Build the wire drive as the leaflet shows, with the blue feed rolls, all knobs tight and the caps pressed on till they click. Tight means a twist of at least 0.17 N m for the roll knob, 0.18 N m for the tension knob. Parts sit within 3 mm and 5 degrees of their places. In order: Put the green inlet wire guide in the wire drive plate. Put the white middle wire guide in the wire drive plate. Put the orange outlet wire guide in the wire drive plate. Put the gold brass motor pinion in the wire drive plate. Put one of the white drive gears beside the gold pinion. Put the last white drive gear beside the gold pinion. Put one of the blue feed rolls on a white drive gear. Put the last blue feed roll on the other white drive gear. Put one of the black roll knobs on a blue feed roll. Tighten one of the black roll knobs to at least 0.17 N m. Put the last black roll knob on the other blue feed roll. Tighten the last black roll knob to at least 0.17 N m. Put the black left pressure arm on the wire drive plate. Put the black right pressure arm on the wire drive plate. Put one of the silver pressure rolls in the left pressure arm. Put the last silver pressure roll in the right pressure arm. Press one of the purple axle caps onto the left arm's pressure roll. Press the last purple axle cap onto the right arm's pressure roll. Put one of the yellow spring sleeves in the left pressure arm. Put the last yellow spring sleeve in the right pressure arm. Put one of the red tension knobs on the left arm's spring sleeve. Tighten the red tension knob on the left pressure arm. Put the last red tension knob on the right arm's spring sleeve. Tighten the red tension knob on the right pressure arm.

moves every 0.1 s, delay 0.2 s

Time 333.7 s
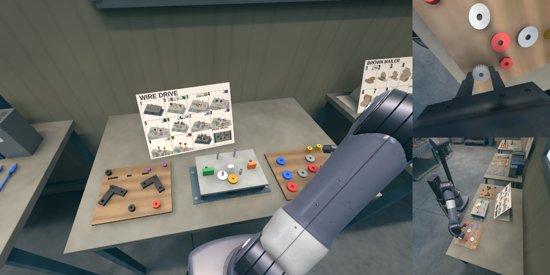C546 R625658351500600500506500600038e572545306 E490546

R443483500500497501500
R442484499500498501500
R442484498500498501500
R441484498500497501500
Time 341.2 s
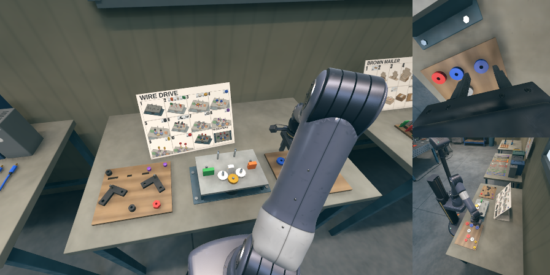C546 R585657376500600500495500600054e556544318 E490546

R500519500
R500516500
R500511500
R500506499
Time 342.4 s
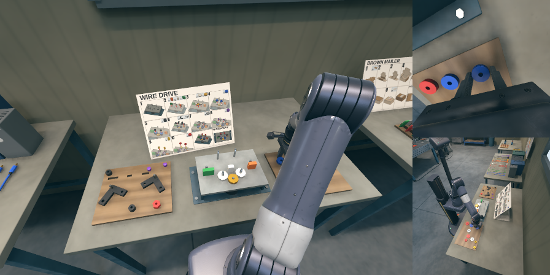C546 R585666376500600499495501600039e558549322 E490546

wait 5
R499499499
hold
hold
hold
R500493499
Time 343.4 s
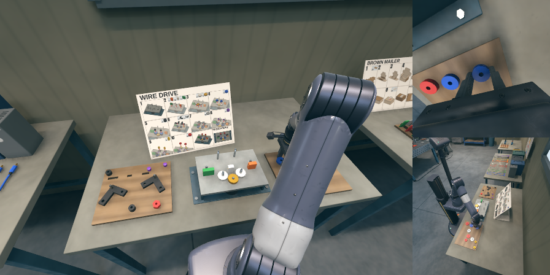C546 R585666376500600499495501600038e558548322 E490546

R499485498
R495474496
R488464492
R474459488
R462460485500499500500
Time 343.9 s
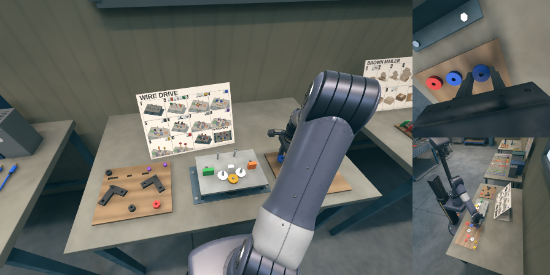C546 R584658375500600500495500600038e554543316 E490546

R451466481
R445475478
R441483475
R442488474500499501500
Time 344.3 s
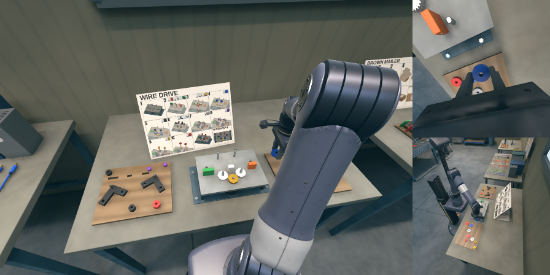C546 R566643368501600500494500600038e542533301 E490546

R444489475
R445489475
R444490475
R446493476
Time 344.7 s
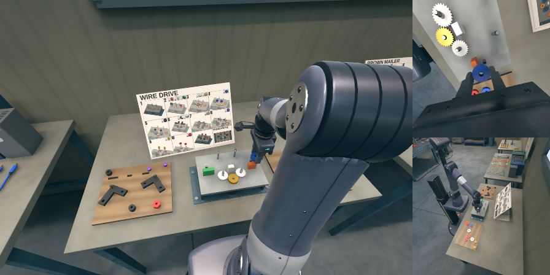C546 R542637358501600500493500600038e533529287 E490546

R455499480499499501500
R464505485
R477510491
R488513496
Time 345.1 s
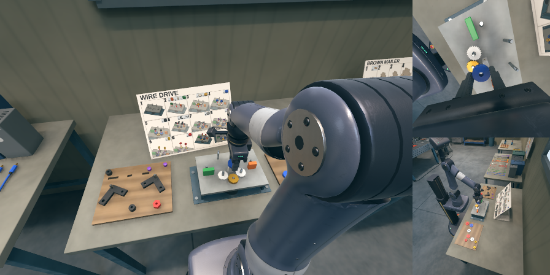C546 R521635348501600500492500600038e530528280 E490546

R496511499
R499507501
hold
R501500500
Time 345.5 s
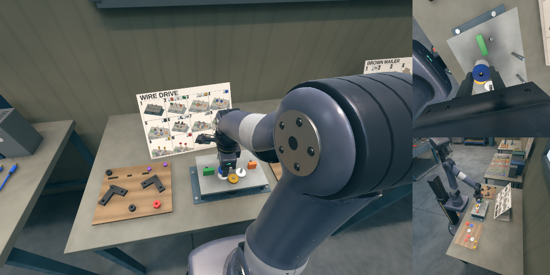C546 R515640346500600499492501600038e529528283 E490546

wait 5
R501500500
hold
hold
hold
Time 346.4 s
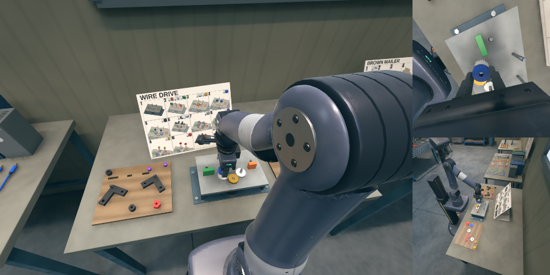C546 R516641347500600499492501600038e529528283 E490546

R500501501
R500503501
R501505501
R501507500
R501510500
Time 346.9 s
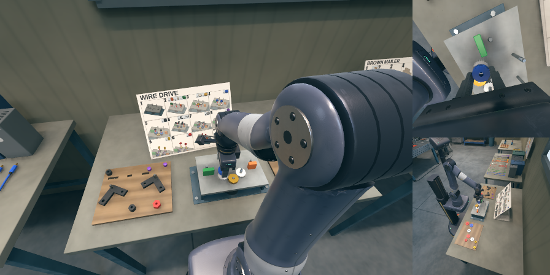C546 R516642347500600499492501600038e529529284 E490546

R501513500
R501511500
R500507500501500500500
hold
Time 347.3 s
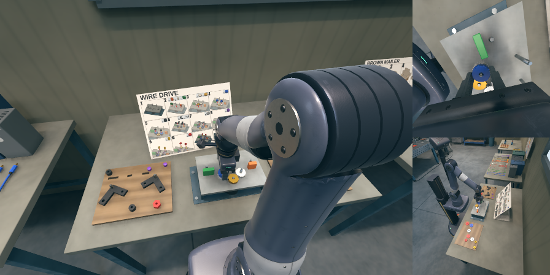C546 R516647347500600499492501600038e528529289 E490546

hold
R500500500500500500515
R501500500500500500509
R501500500
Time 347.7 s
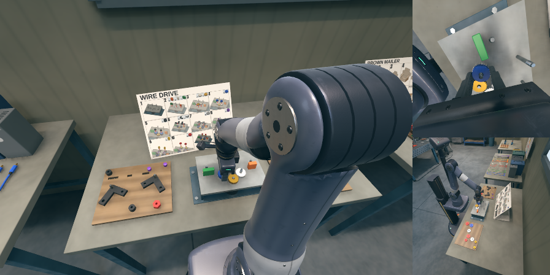C546 R516648347500600500492500600042e528529288 E490546

hold
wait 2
R500493500
R502486500
R510479501500501500500
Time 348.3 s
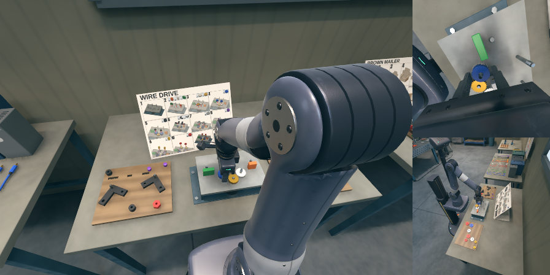C546 R516647347500600500492500600047e528529288 E490546

R520476502500502500500
R536480504500508500500
R550489507500514500506
R559499509500517500500
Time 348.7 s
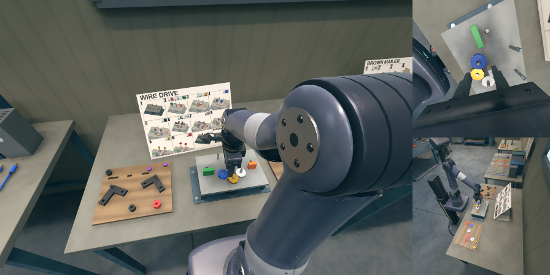C546 R524638348500600500497500600047e531528281 E490546

R562507510500519499500
R562511510500520499500
R563513509500520499500
R561513508500520499500
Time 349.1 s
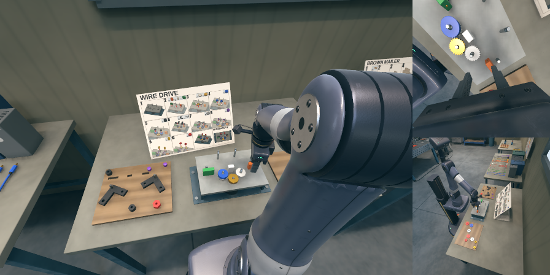C546 R550639352499600500525500597049e536529287 E490546

R559514508500520499500
R555516508500517499500
R549517508500514499500
R536519506500509499500
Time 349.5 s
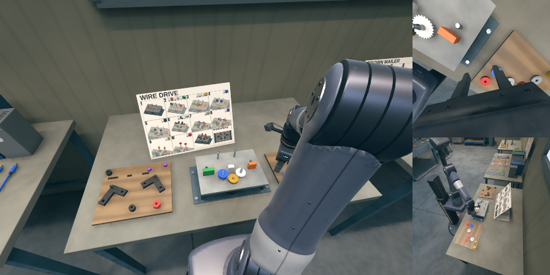C546 R575645356499600500551500586053e546533298 E490546

R523521503
R512518501
R504512500
R500506500
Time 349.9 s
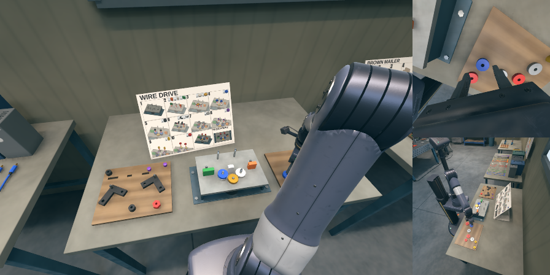C546 R586653357500600500557500582053e554537305 E490546

hold
hold
hold
R500504499500501500500
R501510499500502500500
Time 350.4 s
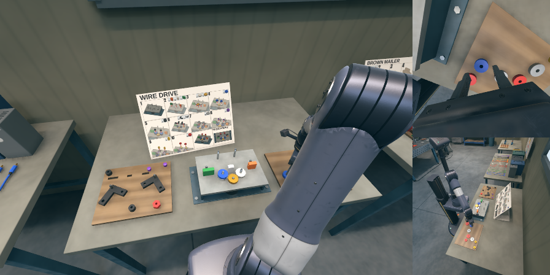C546 R587655357500600500557500582053e554538306 E490546

R502516499500504500500
R501520500500504500500
R500519500500503500500
R500514499
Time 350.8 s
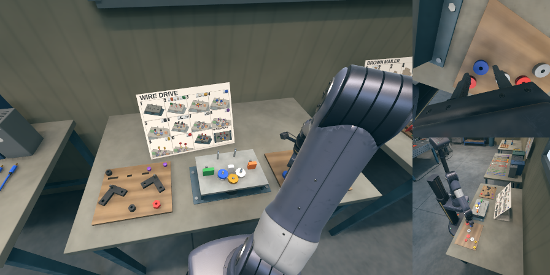C546 R587661357500600500561500579053e557540309 E490546

R500508499
R499505500
R499502500
hold
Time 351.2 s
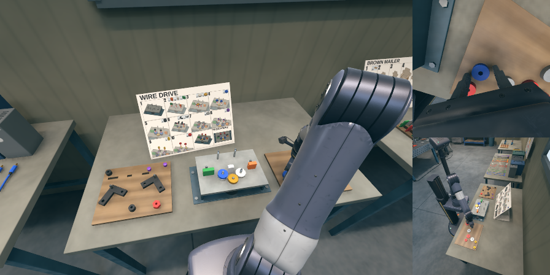C546 R587666357500600500562500578053e558542312 E490546

R500499499500500500460
R500499499500500500460
R500500500500500500460
R500500500500500500460
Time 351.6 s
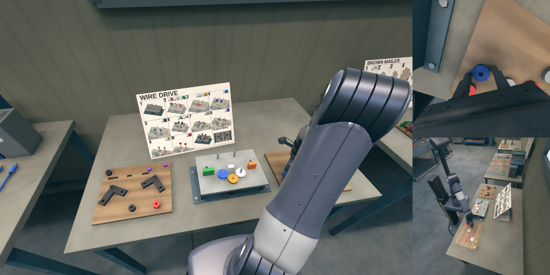C546 R587666357500600500562500578040e558542312 E490546

hold
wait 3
R500495500
R499488500
R495477500
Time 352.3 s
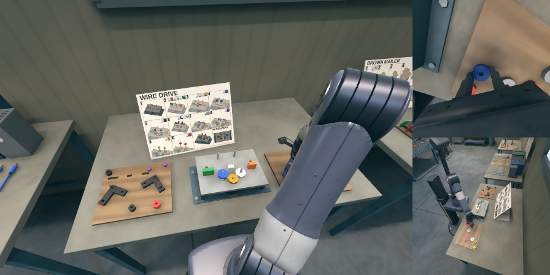C546 R587665357500600500562500578038e558542312 E490546

R490467499500499500500
R477461496500498500500
R463462493500496500500
R452466492500494500500
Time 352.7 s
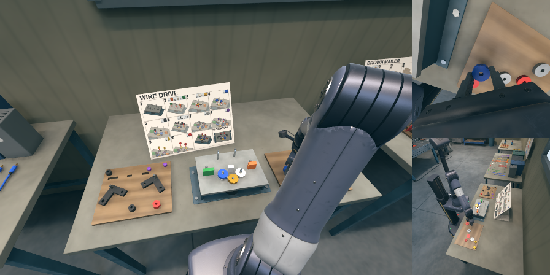C546 R582653357500600500561500579038e551536303 E490546

R447472492500493501500
R446479492500492501500
R446482492500492501500
R448484492499493501500
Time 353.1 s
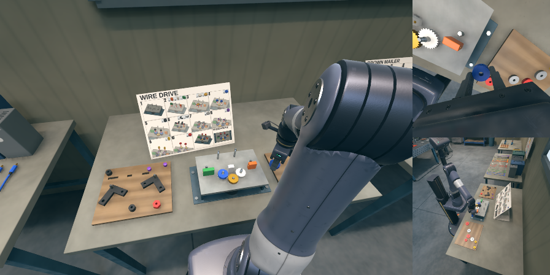C546 R560640354501600500553499585038e539530290 E490546

R451486492499493501500
R459494493500495501500
R468501495500497501500
R480508498
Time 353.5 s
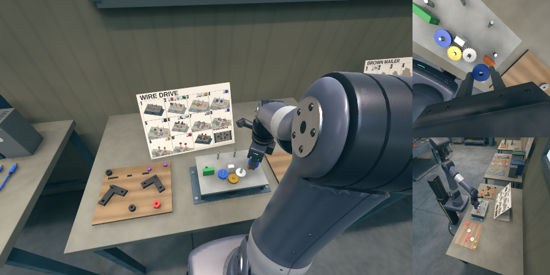C546 R539635350500600500544500590038e533528281 E490546

R490512499
R497511500
R499507500
hold
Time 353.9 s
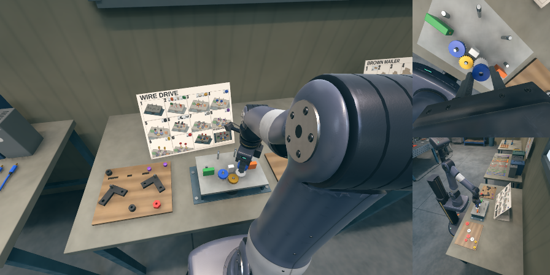C546 R534639350500600499543501590038e532528283 E490546

hold
hold
R501502500
R501505500
R501507499
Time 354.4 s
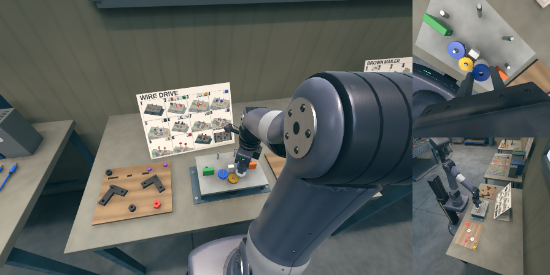C546 R534640350500600500543501590038e532528284 E490546

R500508499
R500511500
R500513501
R501511500
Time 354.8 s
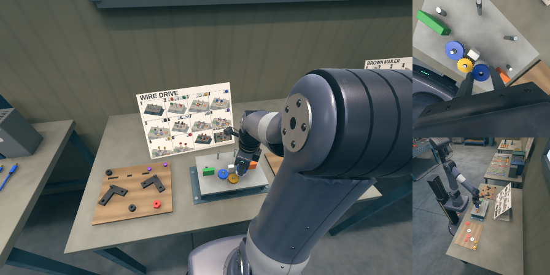C546 R534644350500600500543501590038e532529287 E490546

R501506500
R500503500
hold
hold
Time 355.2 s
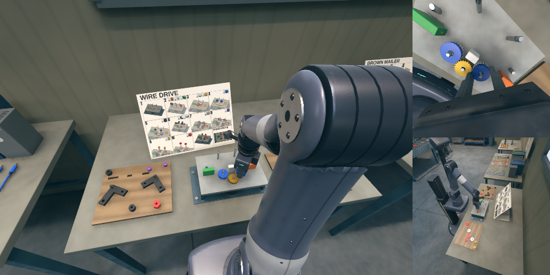C546 R534647350500600500543500590038e533529290 E490546

R500502500500500500515
R500502500500500500509
hold
hold
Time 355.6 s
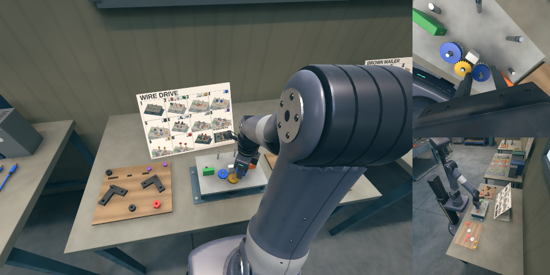C546 R533648350500600500543500590047e532530290 E490546

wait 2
R501493500
R500486500
R494479498
R484474496
